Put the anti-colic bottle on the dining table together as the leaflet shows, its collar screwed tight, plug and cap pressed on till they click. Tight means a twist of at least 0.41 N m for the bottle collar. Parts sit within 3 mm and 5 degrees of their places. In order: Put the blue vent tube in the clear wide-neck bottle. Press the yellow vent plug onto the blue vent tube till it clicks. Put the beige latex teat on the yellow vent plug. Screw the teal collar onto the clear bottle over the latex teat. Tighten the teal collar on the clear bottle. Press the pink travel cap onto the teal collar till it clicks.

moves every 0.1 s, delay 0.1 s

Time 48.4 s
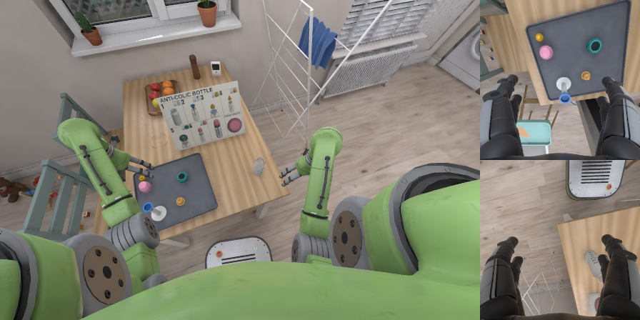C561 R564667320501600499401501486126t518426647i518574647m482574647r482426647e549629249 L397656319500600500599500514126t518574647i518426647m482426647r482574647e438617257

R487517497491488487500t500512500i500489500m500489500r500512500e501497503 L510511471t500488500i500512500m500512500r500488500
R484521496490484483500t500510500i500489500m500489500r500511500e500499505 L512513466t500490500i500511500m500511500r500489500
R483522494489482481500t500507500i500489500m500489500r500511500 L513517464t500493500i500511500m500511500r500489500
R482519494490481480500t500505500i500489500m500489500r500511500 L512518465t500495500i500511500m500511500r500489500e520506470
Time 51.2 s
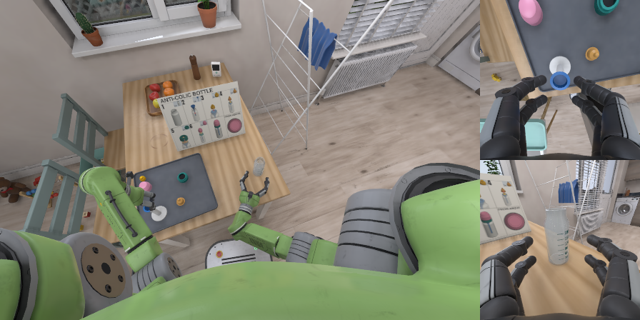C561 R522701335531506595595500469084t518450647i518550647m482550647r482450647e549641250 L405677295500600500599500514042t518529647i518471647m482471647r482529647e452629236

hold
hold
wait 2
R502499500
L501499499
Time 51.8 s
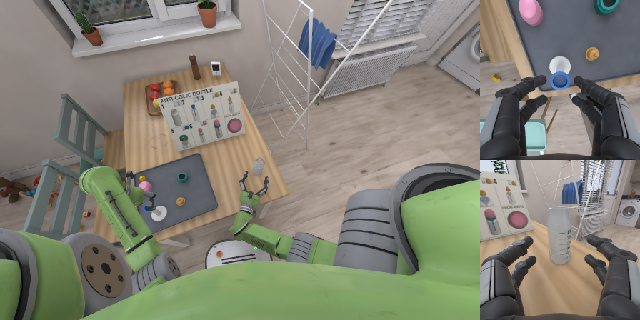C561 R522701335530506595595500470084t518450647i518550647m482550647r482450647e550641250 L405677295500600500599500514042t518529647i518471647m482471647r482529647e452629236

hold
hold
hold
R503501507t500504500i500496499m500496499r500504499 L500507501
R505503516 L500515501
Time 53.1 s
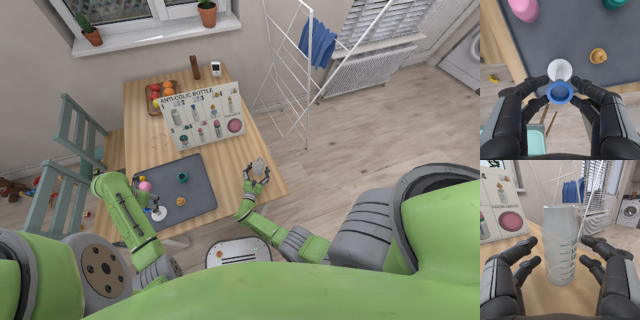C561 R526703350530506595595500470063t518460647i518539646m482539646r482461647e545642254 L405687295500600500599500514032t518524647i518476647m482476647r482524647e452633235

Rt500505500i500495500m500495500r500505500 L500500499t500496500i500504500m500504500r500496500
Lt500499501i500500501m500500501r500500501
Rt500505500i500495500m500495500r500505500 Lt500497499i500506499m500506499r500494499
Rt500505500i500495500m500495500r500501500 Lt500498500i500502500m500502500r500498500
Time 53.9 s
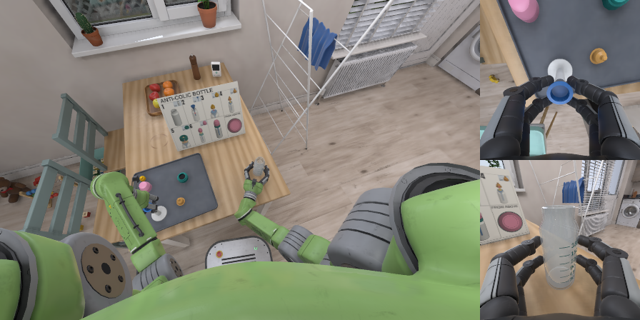C561 R526701350530506595595500470051t518466647i518533647m482533647r482466647e546642254 L405687295500600500599500514020t518518646i518482646m482482646r482518646e452634235

hold
Rt500510498
R500500500
Rr500515497
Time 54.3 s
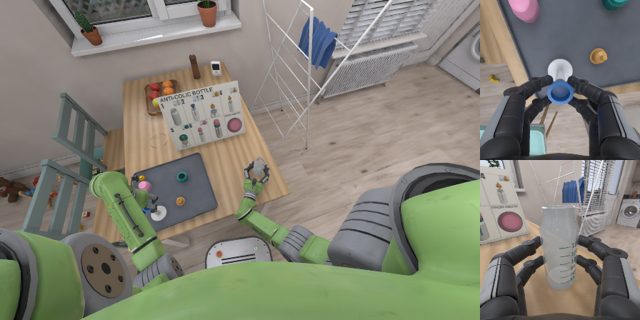C561 R526701350530506595595500470050t518467646i518533646m482533646r482467646e545641254 L405686295500600500599500514022t518519647i518481647m482481647r482519647e452635235

hold
hold
hold
L501489499e499500501
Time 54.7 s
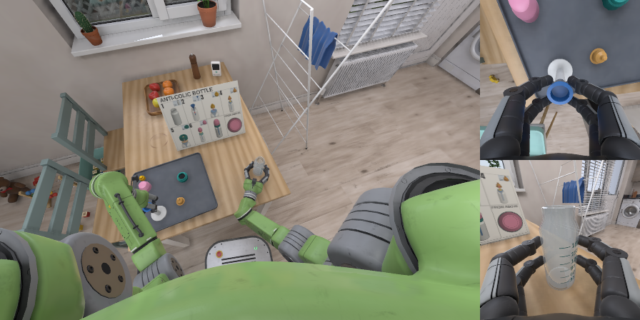C561 R526701350530506595595500470050t518467646i518533646m482533646r482467646e545641254 L405686295500600500599500514022t518519647i518481647m482481647r482519647e452635235

L501478499e498497502
L500468499
L500463499
L500462500
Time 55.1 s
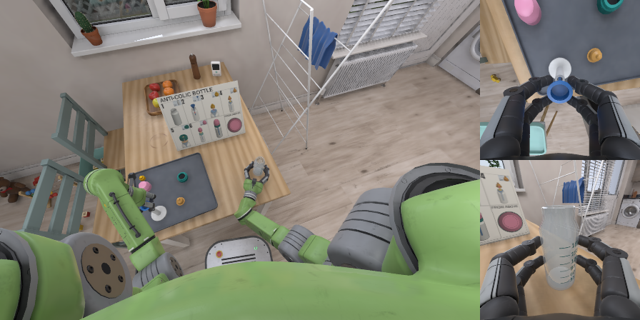C561 R526702350530506595595500470050t518467646i518533646m482533646r482467646e545641254 L405677295500600500599500514022t518519647i518481647m482481647r482519647e451632237

Re500501500 L501466500e497476503
Re500501500 L500473501e498478503
L500481504
L501487514500501500500
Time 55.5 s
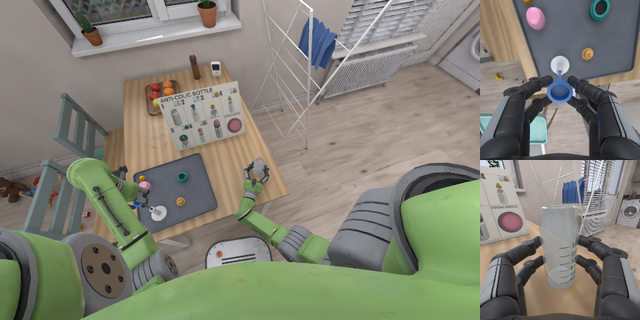C561 R526702350530506595595500470050t518467646i518533646m482533646r482467646e545642255 L405665296500600500599500514022t518519647i518481647m482481647r482519647e450624238

L502490525500502500500
L503492536500503500500
L506494544500504500500
L517495545501505500500
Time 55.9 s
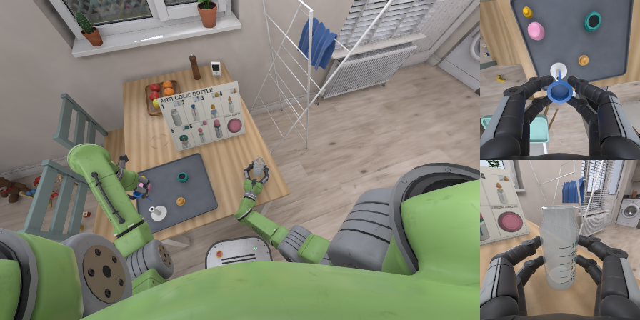C561 R526702350530506595595500470050t518467646i518533646m482533646r482467646e545642254 L406661308500600499599500511022t518519647i518481647m482481647r482519647e444621248

L530495540501506500500
L543495529501506500500
L550494520501506500500
L553495514501506500500
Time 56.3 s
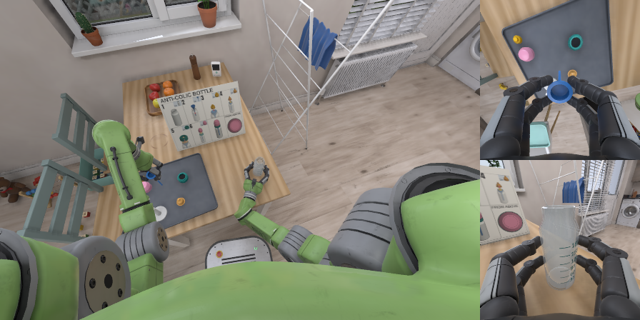C561 R526702350530506595595500470050t518467646i518533646m482532646r482467646e545642254 L420659323500600499600500502022t518519647i518481647m482481647r482519647e446618254

L554495513501506499500
L554496512501506499500
L554496513500506499500
L553496513500505499500
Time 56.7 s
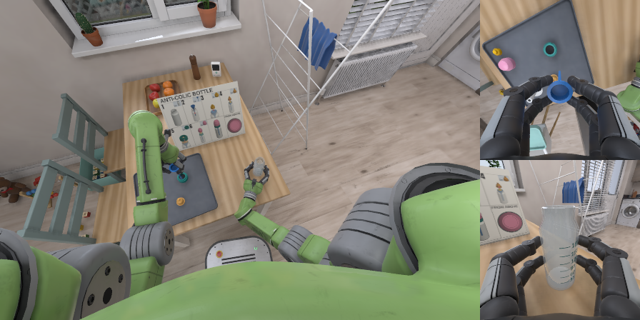C561 R526702350530506595595500470050t518467646i518533646m482532646r482467646e545642254 L442657329499600500600501494022t518519647i518481647m482481647r482519647e450615256

L554495514501505499500
L554495513501506499500
L554495512500506499500
L553495512500506499500
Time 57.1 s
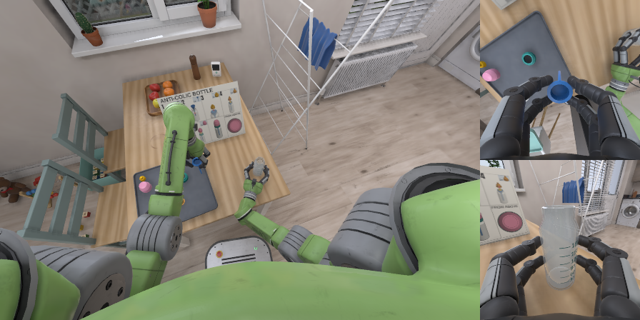C561 R526702350530506595595500470050t518467646i518533646m482532646r482467646e545642254 L464656335499600500599501486022t518519647i518481647m482481647r482519647e455611262

L553495513501506499500
L553495514501506499500
L554495513500506499500
L553495513500506499500
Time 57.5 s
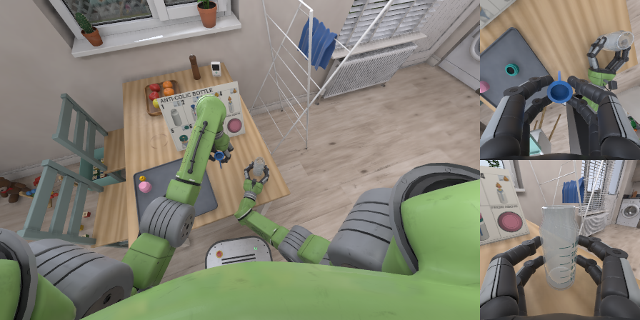C561 R526702350530506595595500470050t518467646i518533646m482532646r482467646e545642254 L486654341499600500597501477022t518519647i518481647m482481647r482519647e464607271

L553495513501506499500
L553495513501506499500
L553495513501506499500
L550495513501505499500
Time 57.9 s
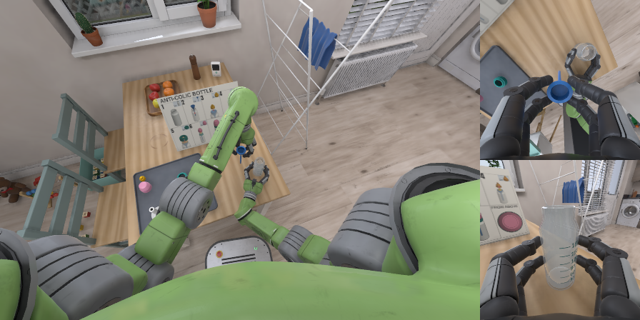C561 R526702350530506595595500470050t518467646i518533646m482532646r482467646e545642254 L509652346499600499595500469022t518519647i518481647m482481647r482519647e475601280

L545497512501505499500
L532503508
L518508504501502499500
L506507501
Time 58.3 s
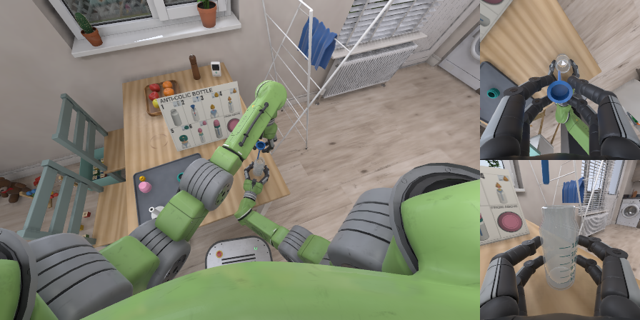C561 R526702350530506595595500470050t518467646i518533646m482532646r482467646e544642254 L525653350499600499593501463022t518519647i518481647m482481647r482519647e484597286

hold
hold
hold
hold
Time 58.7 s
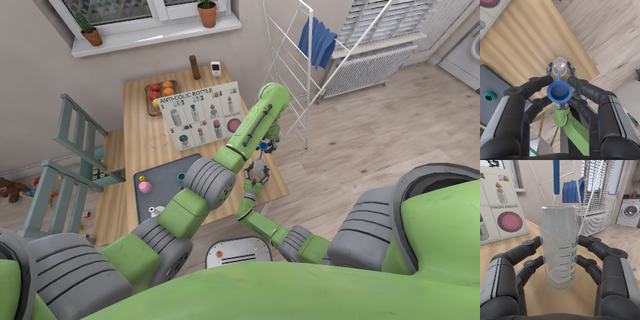C561 R526702350530506595595500470050t518467646i518533646m482532646r482467646e545642254 L526654351500600500593500463022t518519647i518481647m482481647r482519647e484598287

hold
L499499499
L498499499
hold
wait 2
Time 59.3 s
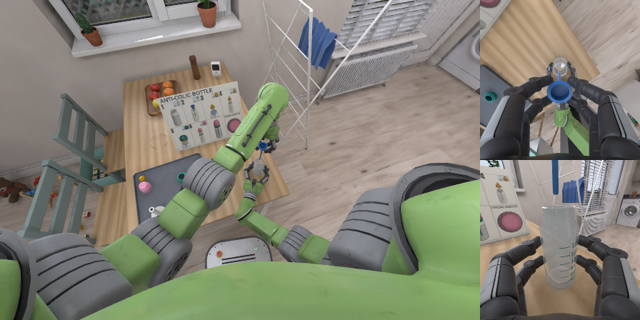C561 R526702350530506595595500470050t518467646i518533646m482532646r482467646e545642254 L526654351500600500593500463022t518519647i518481647m482481647r482519647e484598286

L500509498
L500519498
L499529498e500518499
Re501501499 L499533499
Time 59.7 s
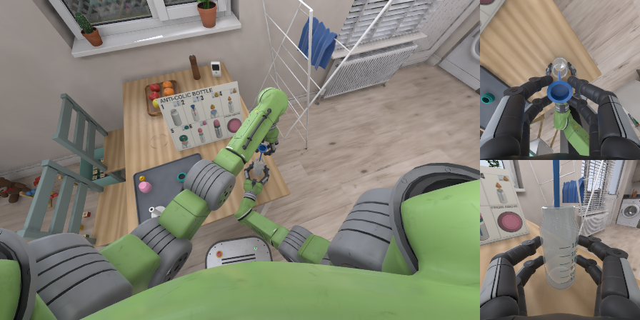C561 R526702350530506595595500470050t518467646i518533646m482532646r482467646e545642254 L526661351500600500593500463022t518519647i518481647m482481647r482519647e484601286

L499537499
R500499499500500500500 L500535500
L499530499
L499522498
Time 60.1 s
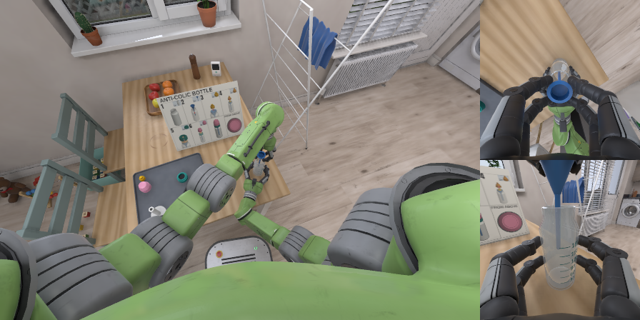C561 R526702350530506595595500470050t518467646i518533646m482532646r482467646e545642253 L526675351500600499593500463022t518519647i518481647m482481647r482519647e484607287

L499517498
L499514499t500502500i500498500m500498500r500502500
L499509499
L499504499
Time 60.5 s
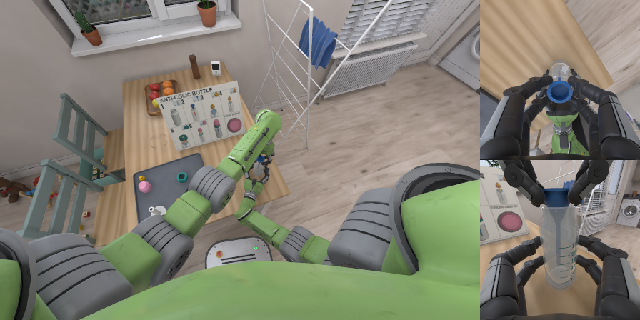C561 R526702350530506595595500470050t518467646i518533646m482532646r482467646e545642253 L526682351500600500593500463024t518520647i518480647m482480647r482520647e484609287

L500501499t500506500i500494500m500494500r500506500
L500501499
hold
hold
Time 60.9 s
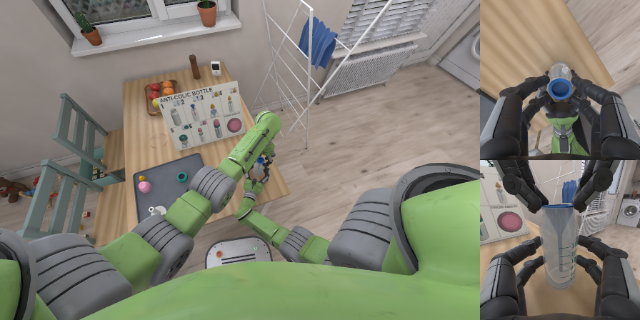C561 R526702350530506595595500470050t518467646i518533646m482532646r482467646e545642253 L526682351500600500593500463036t518526647i518474647m482474647r482526647e484609287

hold
hold
L499489499
L496479499t500496500i500504500m500504500r500496500
L484473498500504500500t500496499i500505499m500505499r500495499
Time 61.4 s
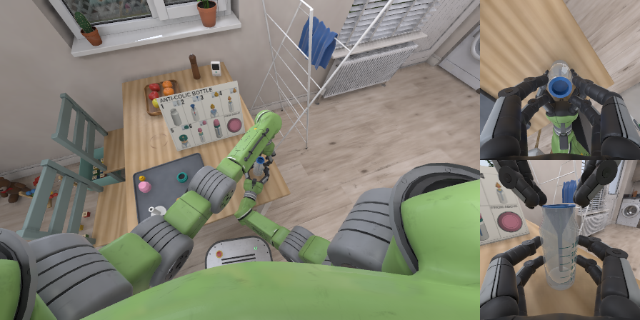C561 R526702350530506595595500470050t518467646i518533646m482532646r482467646e545642253 L526678351500600500593500463035t518526647i518475647m482475647r482525647e484608286

L469476496500508500500t500492498i500511497m500511497r500489497
L455487496500511500500t500498499i500503499m500503499r500497499
L447500495500513500500i500499501m500499501r500501501e472517486
L443507495499513501500t500502501e472519486
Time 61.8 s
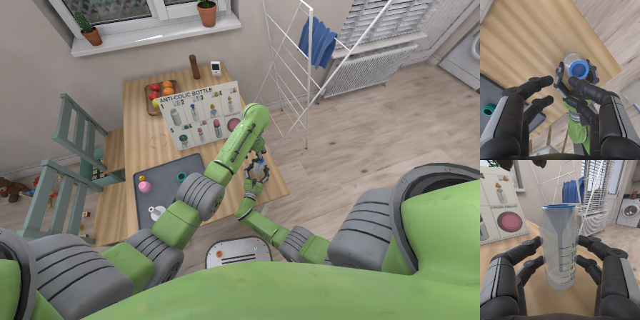C561 R526702350530506595595500470050t518467646i518533646m482532646r482467646e545641253 L510672350501600501586500450024t518521646i518481646m482481646r482519646e474612280

L443508495499514501500i500497501m500497501r500503501e473516487
L444508496500514501500e475513487
L444509495500514501500e476513487
Re498498502 L445508495500513501500e478513489
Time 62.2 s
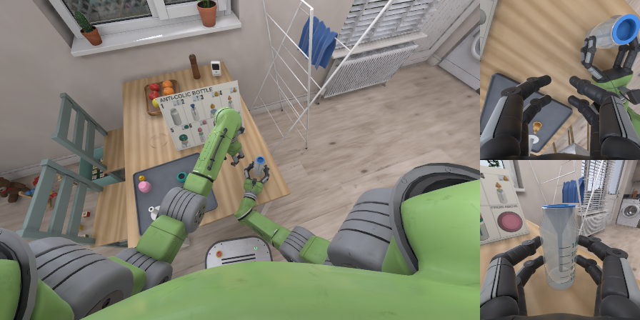C561 R526701350530506595595500470050t518467646i518533646m482532646r482467646e546641253 L486675348501600501575500434028t518522647i518478647m482478647r482522647e463618274

L444508495499513500500
L444507495499514501500
L445508495500514501500
L445507496500514501500
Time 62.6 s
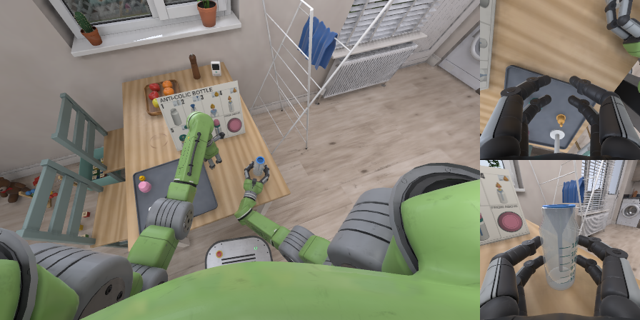C561 R526701350530506595595500470050t518467646i518533646m482532646r482467646e545641254 L463679346501600500560500420028t518522647i518478647m482478647r482522647e455622270

L445507496500513501500
L445507495500513501500
L445508495500514500500
L445507495500514500500
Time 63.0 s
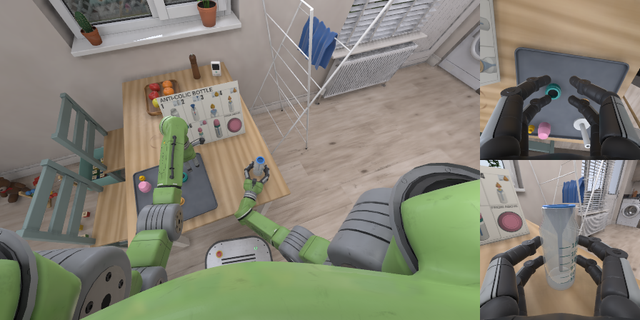C561 R526701350530506595595500470050t518467646i518533646m482532646r482467646e545641254 L440682345501600500543499410028t518522647i518478647m482478647r482522647e448625269

L445507495500514501500
Re500499500 L445507495501513501500e483507504
L446507496501513501500
L445507496500514501500
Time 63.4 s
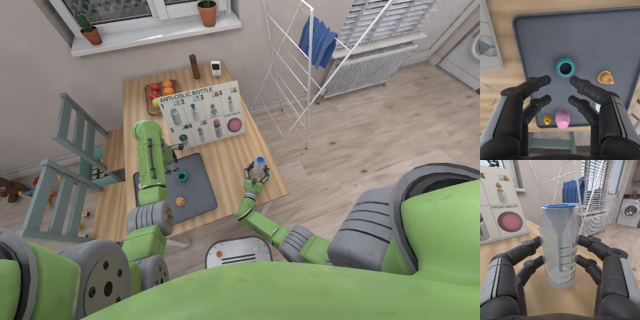C561 R526701350530506595595500470050t518467646i518533646m482532646r482467646e545641254 L416685343501600500525500403028t518522647i518478647m482478647r482522647e440626270

L445507495500514501500
L446506495500513501500
L446506496501513501500
L446506496501514501500
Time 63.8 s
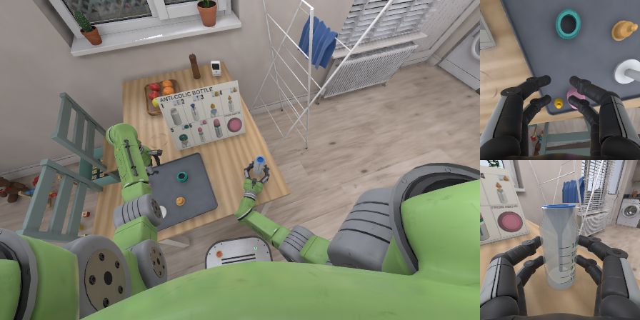C561 R526701350530506595595500470050t518467646i518533646m482532646r482467646e546641254 L393689342501600500505500400028t518522647i518478647m482478647r482522647e430625274

L446508496501514501500
L450511496500513501500
L458515497500511502500
L474518498501507502500
